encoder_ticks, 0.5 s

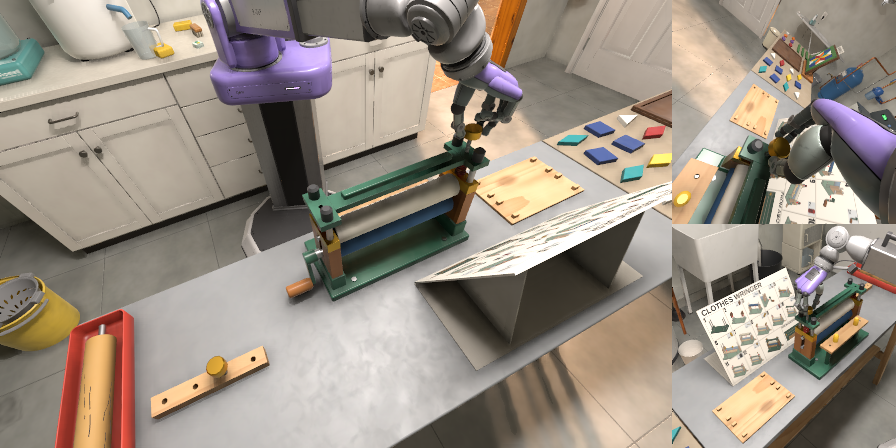R joints -36 99 158 34 -84 -68, 521 473 272, 1 0 -100, -25 97 0, 28, tips 15 24 122, 24 66 123, 7 68 123, -8 32 78, -18 32 70. Torso joints 654. Base. Camera 991 240 586, -65 -4 -76, 2 100 -7
1642,3174,158,2437,1087,1277,28,15,24,122,24,66,123,7,68,123,-8,32,78,-18,32,70,654,0,0,2048

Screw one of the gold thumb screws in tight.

1631,3178,131,2378,1178,1453,10,17,48,115,23,55,121,6,55,119,-8,30,71,-16,30,62,654,0,0,2048
